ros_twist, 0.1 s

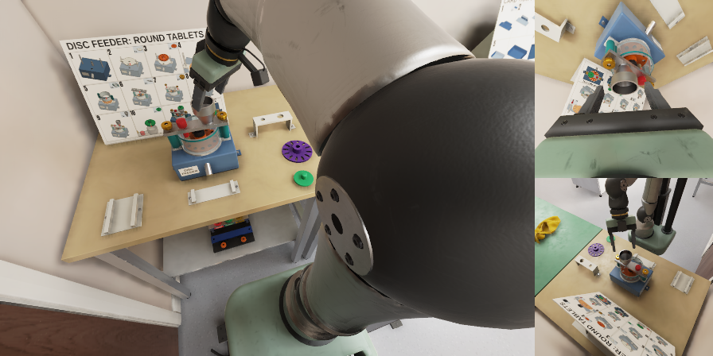R 476 128 221, 36 35 -87, -70 71 0, 73. Base. Camera 4 128 485, 59 -18 -79, -29 -96 0

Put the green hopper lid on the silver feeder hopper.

twist: {linear: {x: 0.000, y: 0.000, z: 0.000}, angular: {x: 0.00, y: 0.00, z: 0.00}}
gripper: {position: 0.073}
cmd_vel: {linear: {x: 0.000, y: 0.000}, angular: {z: 0.00}}
